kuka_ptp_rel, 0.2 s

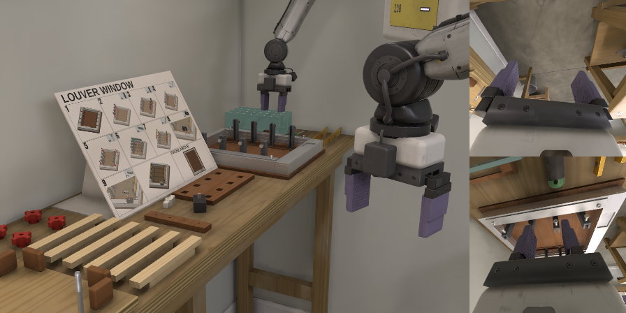R joints -12 104 -50 99 114 -25 -70, 238 -630 128, 6 8 -100, -83 56 0, 45. L joints 36 92 -70 136 65 -66 85, 267 403 198, 0 0 -100, -58 82 0, 94. Torso joints 587. Base. Camera 527 1003 453, -10 -95 -28, -99 10 0

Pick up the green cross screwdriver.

R: PTP_REL {A1 1.92, A2 1.11, A3 -6.63, A4 -0.24, A5 3.13, A6 3.40, A7 -5.07}
